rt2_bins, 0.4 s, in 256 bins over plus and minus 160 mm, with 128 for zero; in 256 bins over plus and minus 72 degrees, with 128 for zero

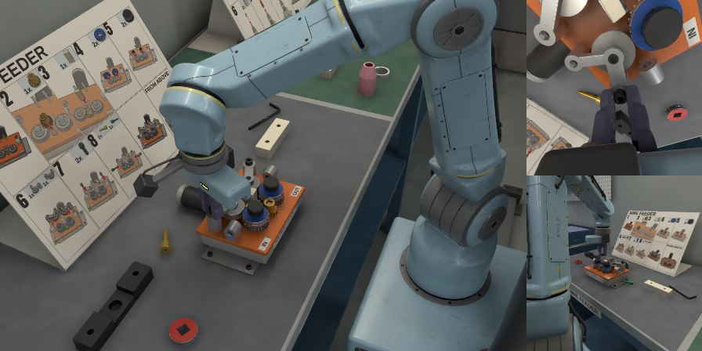R 412 239 86, 0 0 -100, -92 38 0, 12. Camera 63 773 698, 33 -68 -66, -91 -41 -3

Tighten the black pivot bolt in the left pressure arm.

0 126 126 128 128 128 57 255
